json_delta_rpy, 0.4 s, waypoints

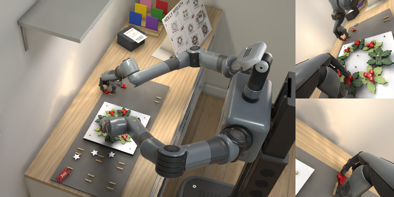R 693 -169 27, 0 0 -100, 98 -19 0, 16, tips 16 24 124, 25 69 125, 6 44 75, -13 41 67. L 582 120 63, 2 -1 -100, -59 80 -2, 7, tips 17 -29 123, 25 -61 125, 6 -45 63, -14 -43 57. Base. Camera 241 1154 1486, 12 -67 -73, -96 -26 7

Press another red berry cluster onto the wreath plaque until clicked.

{"right": {"position": {"x": -0.2, "y": 0.1, "z": -0.9}, "grip": 0.12, "thumb": {"thumb_x": 0.0, "thumb_y": 5.0, "thumb_z": 0.0}, "index": {"index_x": -1.0, "index_y": -6.0, "index_z": 0.0}, "middle": {"middle_x": 0.0, "middle_y": 0.0, "middle_z": 0.1}, "ring": {"ring_x": -0.2, "ring_y": 0.3, "ring_z": -0.8}}, "left": {"position": {"x": 0.0, "y": 0.0, "z": -2.0}, "rotation": {"roll": 0.1, "pitch": 0.2, "yaw": 0.5}, "grip": 0.00, "thumb": {"thumb_x": 2.9, "thumb_y": -12.2, "thumb_z": -3.1}, "index": {"index_x": -1.0, "index_y": 12.2, "index_z": -4.3}, "middle": {"middle_x": 0.0, "middle_y": -0.1, "middle_z": 0.0}, "ring": {"ring_x": 0.1, "ring_y": -0.1, "ring_z": 0.0}}}
